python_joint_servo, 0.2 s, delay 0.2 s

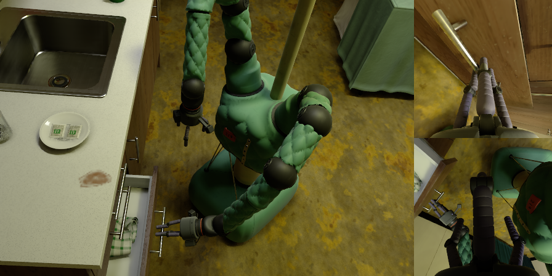R joints -16 2 36 116 -34 37 100, 359 -103 740, 0 0 -100, -82 -57 0, 102. L joints 18 60 41 64 116 50 -91, 632 49 515, 67 -66 -34, 24 -24 94, 19. Torso joints 25. Camera 983 509 1822, -48 -40 -78, -72 69 8
right.servo_j([-0.272, 0.030, 0.632, 2.016, -0.592, 0.643, 1.747])
right.gripper.move(0.102)
left.servo_j([0.314, 1.051, 0.716, 1.123, 2.016, 0.868, -1.595])
left.gripper.move(0.019)
torso.move(0.025)

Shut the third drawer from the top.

right.servo_j([-0.271, 0.031, 0.631, 2.016, -0.589, 0.644, 1.745])
left.servo_j([0.155, 1.238, 0.593, 0.923, 2.068, 0.759, -1.456])
left.gripper.move(0.000)
